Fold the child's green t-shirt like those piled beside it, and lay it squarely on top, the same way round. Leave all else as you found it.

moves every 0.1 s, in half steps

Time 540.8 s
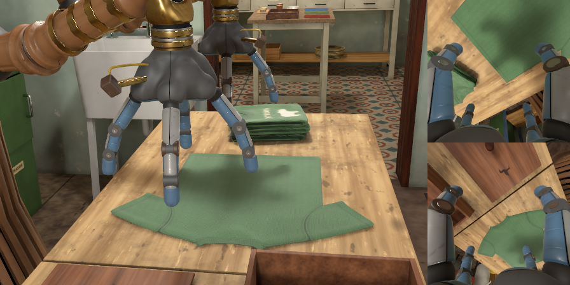C520 R485579442500600500504500600196t500390679i609500679m500609679r391500679e397541488 L506585563500600500496500400195t500610679i610500679m500390679r390500679e413538603

R498498501 L498498501
Ri503500499r497500499
R497498503i513500494r487500494
Ri523500489r477500489
Ri526500486r474500486
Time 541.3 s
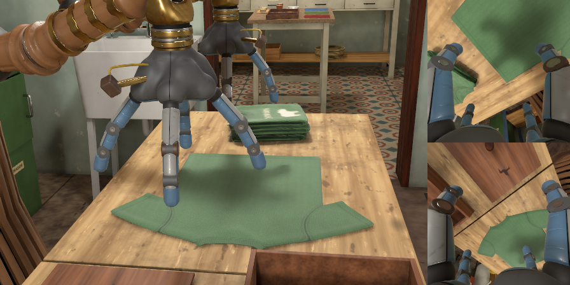C520 R484579442500600500504500600196t500390679i622500674m500609679r378500674e397541488 L506585563500600500496500400195t500610679i610500679m500390679r390500679e413538603

Ri521500486r479500486
Ri513500490r487500490
Ri505500496r495500496
Ri505500496r495500496
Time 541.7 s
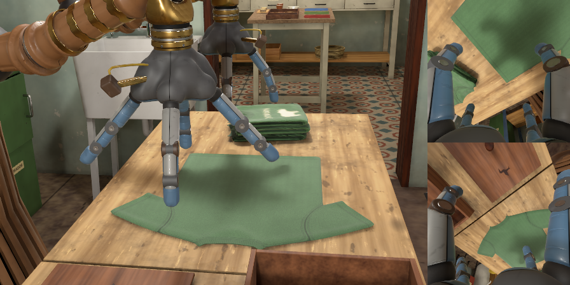C520 R484579442500600500504500600196t500390679i642500661m500609679r358500661e397541488 L506585563500600500496500400195t500610679i610500679m500390679r390500679e413538603

Ri504500496r496500496
Li503500499r497500499
Ri503500497r497500497 Li513500495r487500495
Ri505500496r495500496 Li523500489r477500489
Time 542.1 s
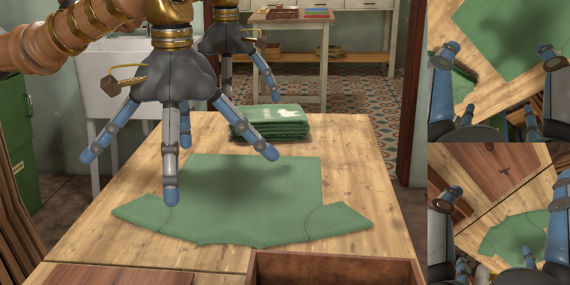C520 R484579442500600500504500600196t500390679i643500660m500609679r357500660e397541488 L506585563500600500496500400195t500610679i618500676m500390679r382500676e413538603

Li529500483r471500483
Ri502500498r498500498 Li522500484r478500484
Li511500491r489500491
Li505500496r495500496
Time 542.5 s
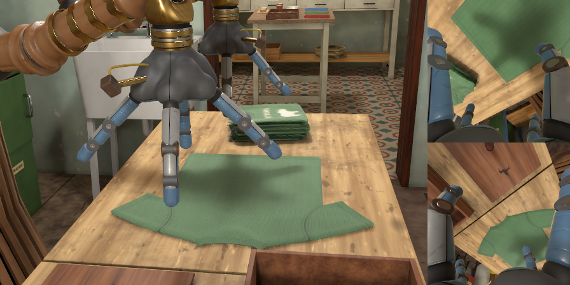C520 R484579442500600500504500600196t500390679i646500657m500609679r354500657e397541488 L506585563500600500496500400195t500610679i640500663m500390679r360500663e413538603

hold
Rt500501500 Li506500495m500501500r494500495
R492500512500504500500t500505500m500495500 L494500502t500495500m500505500
R484504528500508500500t500506500 L491502502500502500500t500494500m500506500
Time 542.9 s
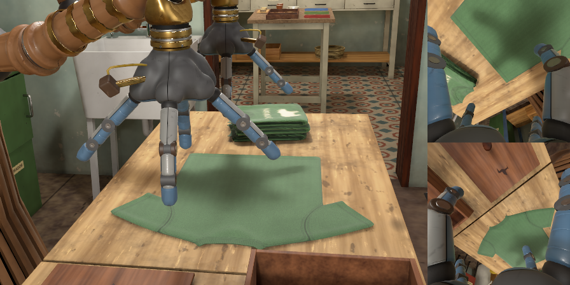C520 R484579444500600500506500600193t500394679i646500657m500606679r354500657e396542489 L506585563500600500496500400193t500606679i646500658m500394679r354500658e412539603

R476508543499512498500t500509500m500491500 L487502503500504500500t500490500m500509500
R469510554499516498500t500504501m500496501 L485502504t500497501m500505501
R466512562500518500500t500509502i495500504m500485503r505500504 L483502504499504498500t500491502i497500503m500516503r503500503
R467514566501520502500t500500499i500501500m500497499r500501500 L481502502t500500499i499500500m500503500r501500500
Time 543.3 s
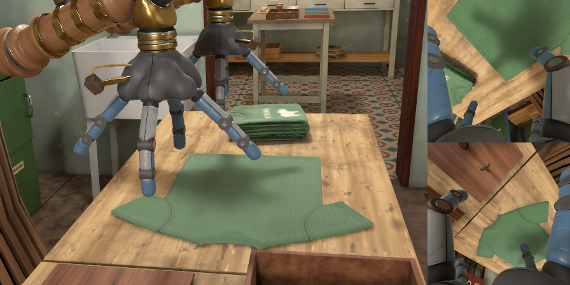C520 R478581454500600499517501598177t500401680i645500658m500598680r355500658e386543492 L503586564500600500493500400176t500599680i646500658m500403680r354500658e410539604

R465516570501520502500t500504499i501500499m500494499r499500499 L481504502500504500500t500495499i500500499m500506499r500500499
R461516576500520500500t500507499m500494498 L481504502500506500500t500493499i502500498m500506498r498500498
R460516577502522499500t500510500m500491499 L477506503500506500500t500490500m500508499
R459514576502522499500t500509500m500490500 L476506502500504500500t500491499m500510499
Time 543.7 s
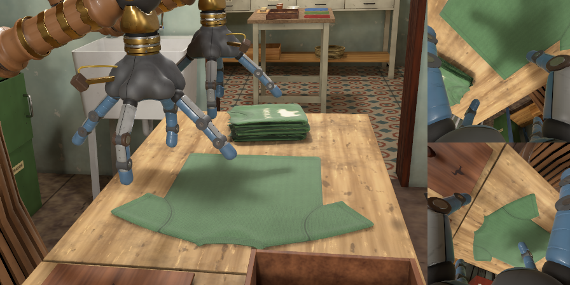C520 R469586472500600499536500593156t500411679i646500658m500587679r354500658e372543495 L499588564500600500489500401155t500589679i646500657m500414679r354500657e406540605

R460514574500522500500t500507500m500489500 L477506501500504500500t500493500m500511500
R460516571501522502500t500506500m500488500 L480506504500506500500t500494500m500512500
R465516568503520500500t500506500m500489500 L483506504t500494500m500512500
R468514562502516499500t500507500m500488500 L486504501500504500500t500493500m500512500
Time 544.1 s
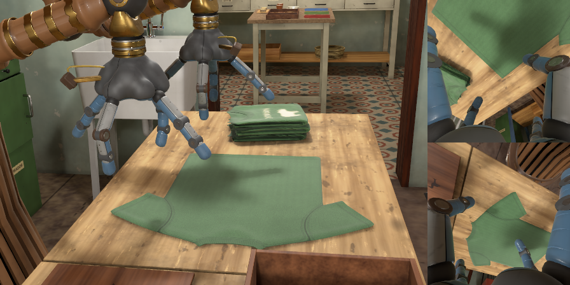C520 R462589486500600499549501587136t500418679i646500658m500574679r354500658e361542497 L495589564500600500486500401135t500581679i646500657m500426679r354500657e402541607

R471512553500514500500t500508500m500488500 L486504499t500492500m500512500
R474510544501514502500t500508500m500488500 L486504499500502500500t500492500m500512500
R483506530503508500500t500508500m500488500 L490502500500502500500t500492500m500512500
R492502512t500510500m500488500 Lt500489500m500512500
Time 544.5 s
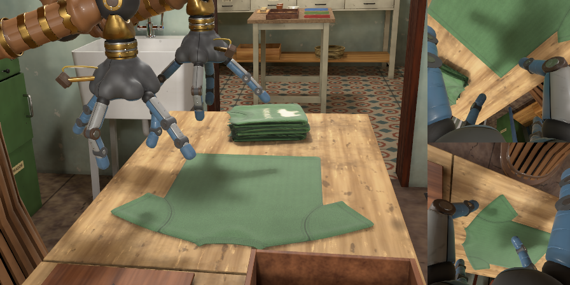C520 R457591495500600500557500582109t500430679i646500658m500558679r354500658e355541498 L492590564500600500483500401107t500570679i646500657m500443679r354500657e400542608

Rt500511500m500487500 L497498500t500488500m500512500
R500500500500500500500t500512500m500488500 Lt500488500m500511500
Rt500512500m500494500 Lt500488500m500505500
R498498501t500513500m500496500 Lt500488500m500504500
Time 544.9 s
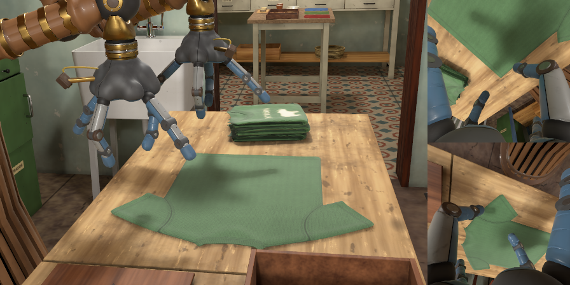C520 R457592495500600500557500582081t500446679i646500658m500546679r354500658e354541498 L492590564500600500483500401080t500554679i646500657m500454679r354500657e400542608

Rt500506499m500496499 Lt500497499m500505499
Rt500508497i496500503m500486495r504500503 L497498503t500492497i495500504m500515495r505500504
R497496503t500503500i501500500m500500499r499500500 Lt500497500i500500501m500499500r500500501
Rt500503499i501500500m500497499r499500500 L497498503m500495501r499500499
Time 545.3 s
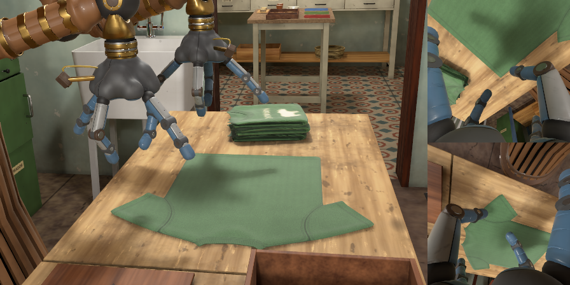C520 R457591496500600500557500582065t500454678i644500659m500538676r356500659e355541498 L492590564500600500483500401064t500546677i644500659m500463676r356500659e400542608

Rt500509498i496500504m500490497r504500504 Lt500499502
Rt500499501i500500499m500504502r500500499 Lt500495499i499500501m500508498r501500501
Rt500503500i499500500m500498500r501500500 Lt500488495i493500506m500520493r506500505
R497502503t500499502i504500496m500505503r496500496 L496502501t500498500i501500499m500500501r499500500
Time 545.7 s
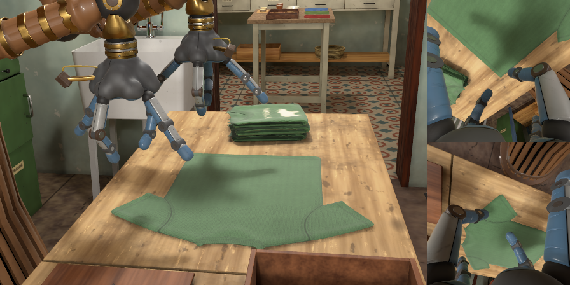C520 R457591496500600500557500582061t500457678i640500663m500538677r360500663e354541498 L492590564500600500483500401050t500538676i642500661m500468674r358500660e400542608

R494514508500502500500t500503501 L488512502t500501501i502500498m500497502
R490524513500504500500t500505501m500499501 L483524501t500496500i498500501m500503500r502500502
R491532518500506500500m500496500 L478536502t500498501i502500498m500501501r499500499
R491538520500506500500t500507500 L477542503t500496502m500501502
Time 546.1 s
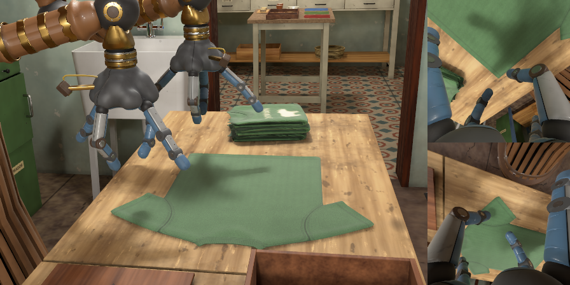C520 R455597499500600500560501580055t500463679i641500662m500537678r359500662e353541499 L489596564500600500484500401052t500538678i644500659m500466677r356500659e397542609

R490542519499506498500m500496500 L477546503t500493501m500500502
R488542517500506497500t500505500m500496500 L477548503t500490500m500503501
R491542515502506499500t500505500m500496500 L477552503t500495500m500505500
R492544512500506500500t500505500m500496500 L484550503t500497500m500505500
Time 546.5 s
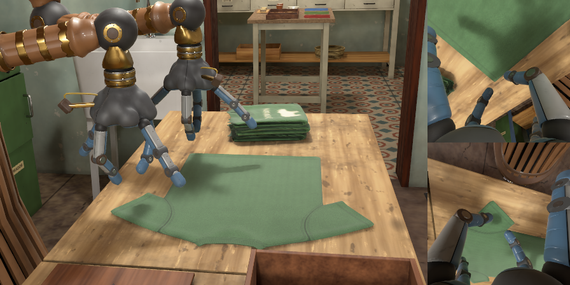C520 R454607502500600500564500577043t500470679i641500662m500532679r359500662e350540499 L484607565500600500483500401041t500529679i646500657m500468679r354500657e392543611

R494544505t500503500m500496500 L490548503t500497499i500500501m500505498r501500501
R497540500t500503498i504500496m500495498r496500496 L493542504t500490496i496500503m500513494r506500505
R499534498t500509496i501500499m500487494r499500499 L494536502t500498499i499500501m500503499r500500501
R498528501t500501500i505500496m500498500r495500496 L493530501t500496498i495500504m500507497r504500503
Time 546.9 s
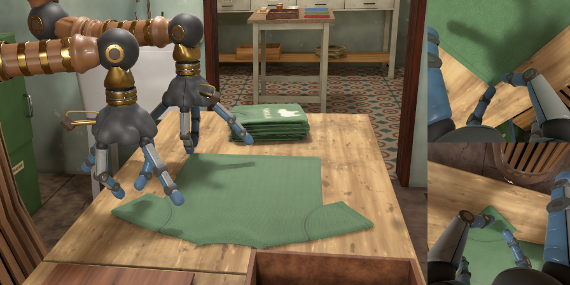C520 R453616502500600500565501576027t500477676i640500663m500523675r360500663e349540499 L483617565500600500484500401027t500524677i644500659m500477676r357500660e390543612

R498514501t500504499i503500497m500495498r497500497 L494516499t500505503i503500498m500495504r497500497
R498502501t500507497i499500501m500490496r501500501 Lm500495503
Rt500496502i505500496m500505503r495500496
Ri505500496r495500496 L498498501
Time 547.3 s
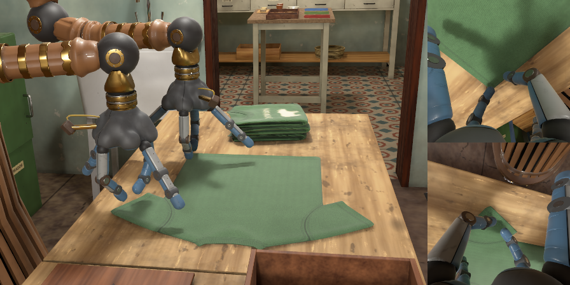C520 R453617503500600500565500576020t500480676i640500663m500519675r360500663e350540499 L483618565500600500483500401035t500527679i646500657m500473679r355500658e390543612

Lt500501500
Ri503500497r497500497
Rm500501500
Ri502500498r498500498
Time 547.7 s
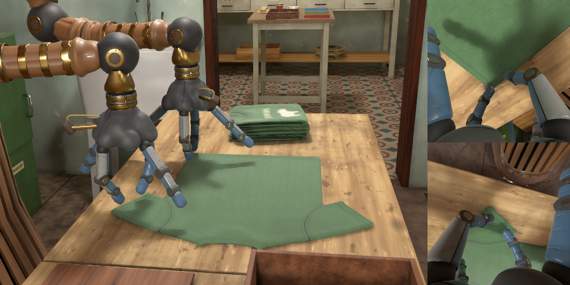C520 R453617503500600500565500576037t500472679i645500658m500528679r355500658e349540499 L483618565500600500483500401036t500528679i646500657m500472679r354500657e390543612

hold
R497500500
R497506500 L497504500
R500512500 L497510500
R500516500 L498514501
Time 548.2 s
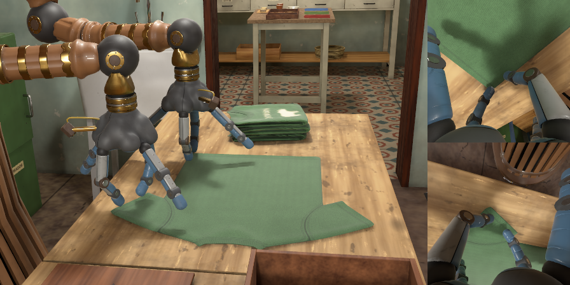C520 R453619502500600500565500576037t500472679i646500658m500528679r354500658e350540499 L482619565500600500483500401036t500528679i646500657m500472679r354500657e390543612

R498518501 L498514501
R500516503 L500514500
R500512503 L500512500
R498506501
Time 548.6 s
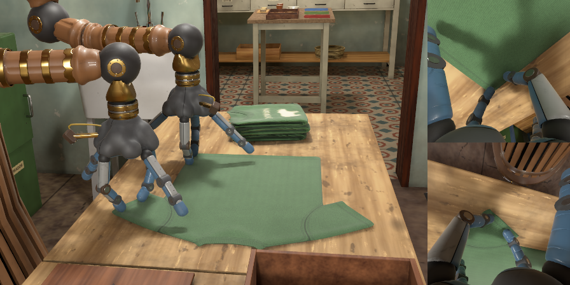C520 R454622503500600499565501576036t500472679i646500658m500528678r354500658e350540499 L483622565500600500483500401035t500527679i646500657m500472678r354500657e390543612

Rt500499500 L498506501
Rm500501501
hold
Rm500502501 Lt500502501m501498501
hold
Rt500499501
hold
Rm500503502 Lt500503501
Lm501497502
hold
Lt500503502
hold
Rm500504502 Lm501496502
Rt500498501
hold
hold
Rm499505502 Lm502496502
Lt500504502
Lm502495503
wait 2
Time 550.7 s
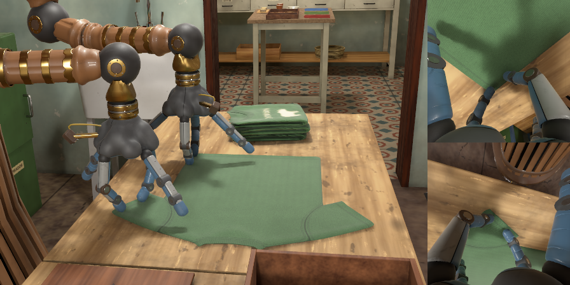C520 R454622503500600499565500576036t500472679i646500658m500527678r354500658e350540499 L483622565500600500483500401035t500528679i646500657m500473679r354500657e390543612

Rm500506502
Lm502494502
hold
Rm499505503
hold
Lt500505501
Lm501494502
Rt500498501
Lt500504502
Rm500506502 Lm501496502
Lt500498499i499500501m500504498r502500502
Lt500494497i495500504m500510496r504500504
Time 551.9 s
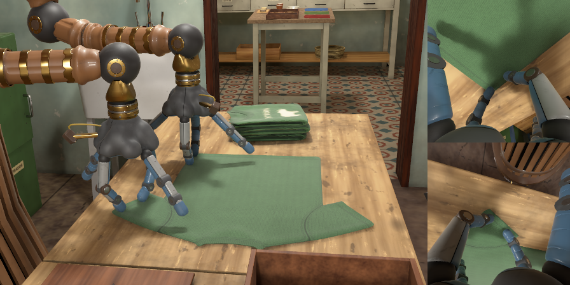C520 R454622503500600500565500576037t500472679i646500658m500528679r354500658e350540499 L483622565500600500483500401036t500528678i646500658m500472678r355500658e390543612

Rm500506503 Lt500492497i491500508m500512495r508500506
Lt500494498m500510496r508500506
Li492500506m500505498r508500506
Lt500500501i492500506m500499501r508500505
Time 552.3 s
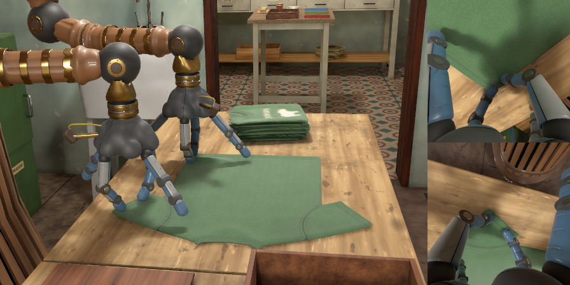C520 R454622503500600500565500576037t500472679i646500658m500528679r354500658e350540499 L483623565500600500483500401016t500521675i635500667m500484673r365500666e390543612

Lt500502502i493500505m500496503r508500505
Lt500503502m500495503r507500505
Rt500502499m500498499 L497502500t500502501i499500500m500498501r504500503
Rt500508497i495500504m500488495r505500504 L496502498t500502501i502500499m500498501r503500502
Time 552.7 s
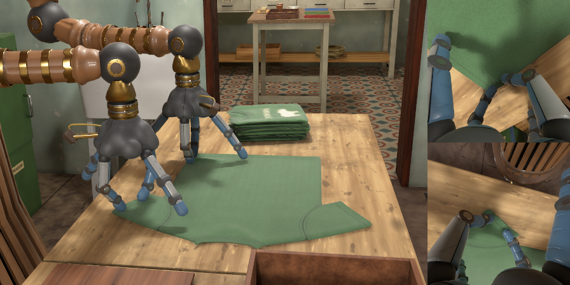C520 R454622503500600500565500576034t500473678i646500658m500527678r354500658e350540499 L483623565500600500484500401020t500521676i630500670m500481676r372500671e390543612

R497506503t500516492i493500506m500477488r507500506 L495502497t500498500i502500498m500504499r499500500
R498504501t500521488i492500506m500469481r508500506 Lt500493497i499500500m500512494r500500501
Rt500517490i492500506m500475484r508500506 L496500498t500486493m500522487r502500501
R498500501i492500506m500487492r508500506 L497500497t500483490i493500504m500525483r504500502
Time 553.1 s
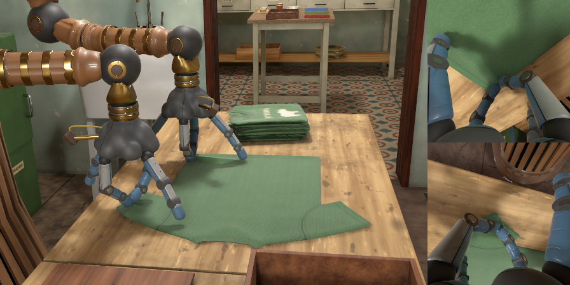C520 R454623503500600500565500576000t500490670i636500665m500504667r364500665e350540499 L482623564500600500484500401000t500512672i630500670m500493670r374500672e390543612

R500500503i492500505m500489493r508500505 L499500496t500487492i492500505m500517488r504500502
Rt500510495i492500505m500487492r508500505 L499500496i492500505m500517488r506500503
R500498503t500514494i492500505m500484491r508500505 Lt500487492i493500504r507500503
R500498503t500514495i492500505m500485493r508500505 L499498498t500486492m500518488r506500503
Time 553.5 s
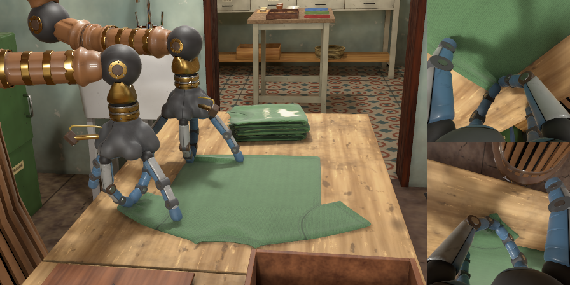C520 R454623503500600500565500576000t500490673i626500672m500503669r374500672e351540499 L482623564500600500484500401000t500512673i621500675m500494669r381500675e390543612

Rt500514494i491500505r509500505 L499498498t500484491m500519488r504500502
R498500501t500512495i492500504m500487495r508500504 L497498497i498500501m500520487r503500501
R500502503i494500503m500488495r506500503 L497500497t500483490m500521486r502500501
R500502503t500510495i496500502m500490495r504500502 L497500497t500482489i498500500m500522485
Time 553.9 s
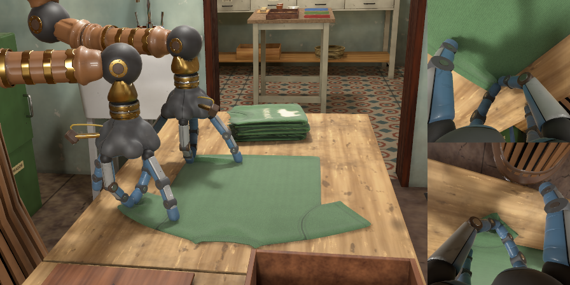C520 R454622504500600500565500576000t500491676i618500676m501504673r382500676e351540499 L482623563500600500483500401000t500512675i619500676m500494672r384500677e390543612

R500504503t500517489i499500500m499480486r501500500 L497500497m500522484
R500504503t500521486m499475481 L497500497t500482488i498500501m500523483
Rt500521485m500474480 L497500497i498500501
Ri499500500r501500500
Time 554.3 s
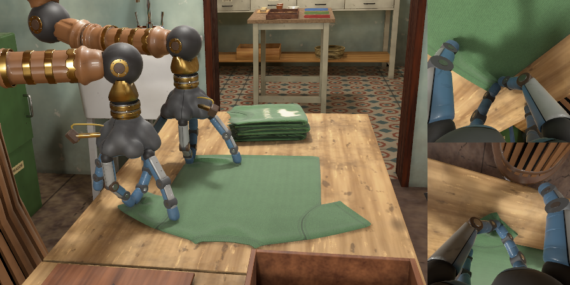C520 R455622504500600499565501576000t500491677i616500676m500504673r384500676e351540499 L482623562500600500483500401000t500511675i617500677m500493673r384500677e391543611

Lm500524482
hold
Lt500482487
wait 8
R498502501
R500494503502498499500 L498496501
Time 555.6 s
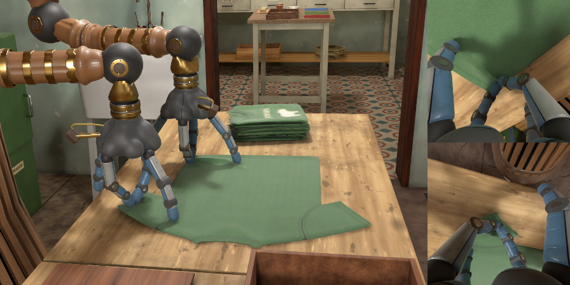C520 R455622504500600499565501576000t500491676i615500677m501504673r385500677e351540499 L482623562500600500483500401000t500511675i616500677m500496671r384500677e391543612

R501482502502494499500 L498492501
R502472499500492500500 L500486500
R504464499500492500500 L500482500
R509460498500490500500t500521485 L504480499m500519485
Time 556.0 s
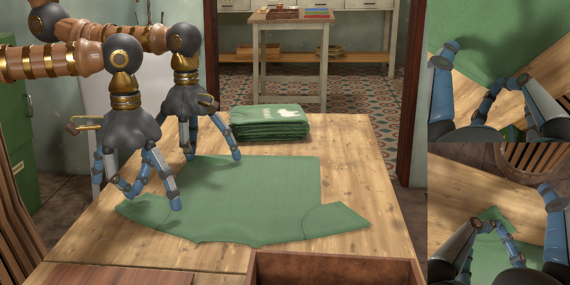C520 R455618504500600500561500579000t500491677i615500677m501504673r385500677e351541498 L482621562500600500483500401000t500509674i615500677m500497671r384500677e390543612

R513462497500490500500t500498502i531500481m499507505r469500481 L506482498
R517462496500490500500t500500502m499504505 L506482498t500484489
R517464496498490501500t500502502 L506482498
R520466496500490500500t500504500m500499502 L509482498m499520485
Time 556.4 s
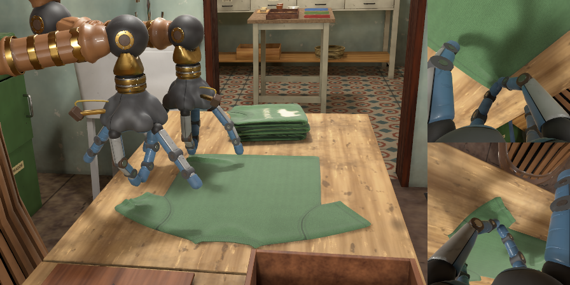C520 R459608503500600500554500584000t500490679i644500659m500508678r356500659e355541498 L484616562500600500483500401000t500510675i615500677m501497671r384500677e392543611

R522470498500490500500t500507496i501500499m500491495r499500499 L510484500
R513482497t500518489i496500503m500476484r504500503 L506490501t500503504i531500480m499492508r470500480
Rt500526482i492500506m500465472r508500506
Rt500526482i492500506m500465472r509500507 Lt500500503i523500484m500494507
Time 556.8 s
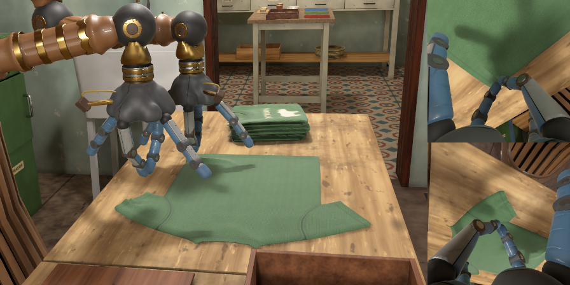C520 R463604502500600500550500586000t500493678i641500662m500506678r362500664e359542497 L486614561500600500484500401000t500512678i639500663m500493676r362500664e393543610

Ri492500506r506500504 Lt500497501m500501503
Ri492500506r503500502 Lt500495500m500504500
Ri492500505 Lt500495500
Ri492500505r498500499 Lt500489494i498500502m500516490r501500502
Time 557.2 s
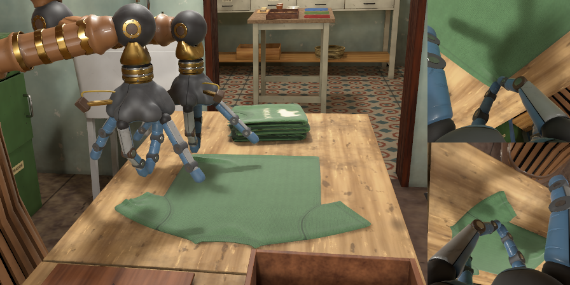C520 R462604502500600500550500586000t500493678i632500668m500506678r373500672e358542497 L485614561500600500483500401000t500509679i646500657m500492680r355500657e393543610

R498500501i492500505 Lt500480487i494500505m500530479r504500504
Ri492500505 Lt500475481i491500508m500538470r508500506
Ri492500504r499500499 Li492500507r508500506
Li492500506m500537470r508500506
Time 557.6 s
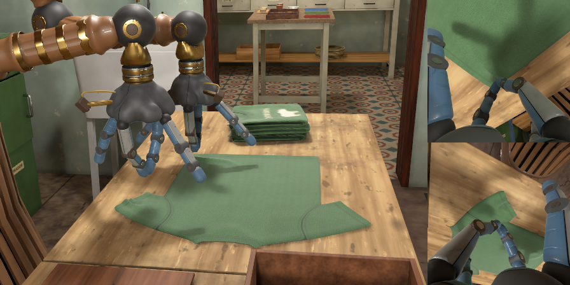C520 R463604502500600500550500586000t500493678i621500675m500506678r371500671e358542497 L485614561500600500483500401000t500506678i638500664m500494679r362500663e393543610

Ri496500502 Li492500506r508500505
R497504503500502500500t500522484i501500500m500469475r498500499 L497500500t500479485i498500502m500533474r505500503
R492512506500506500500t500509492i513500493m500484488r492500494 L496502498t500491493i505500496m500517487r496500497
R488520510499508498500t500498499i521500487m500501498r486500489 L492502496499500498500t500502499i513500490m500500497r488500491
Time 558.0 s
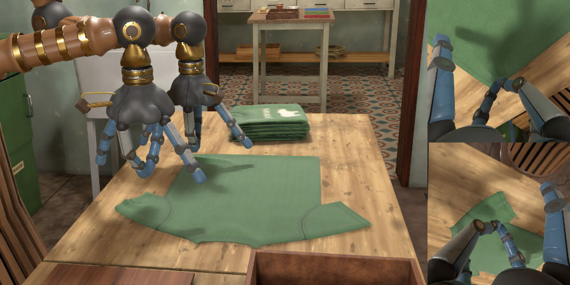C520 R462605503500600500551500586000t500493678i620500676m500506678r369500670e358542497 L485614561500600500483500401000t500507678i631500670m500494679r368500668e393543610

R485526510497510497500t500487501i521500486m500513501 L490502498t500512501m500488500r487500491
R482526510497514497500t500494501i514500489m500508502r489500491 L489504496500500497500t500506501i509500493m500493501
R482526510497514497500t500491501i508500493m500511502r491500492 L489504496500500497500t500508501i505500496m500490502
R485528510500514497500t500496500i504500496m500506501r495500496 L489506496499500496500i504500496
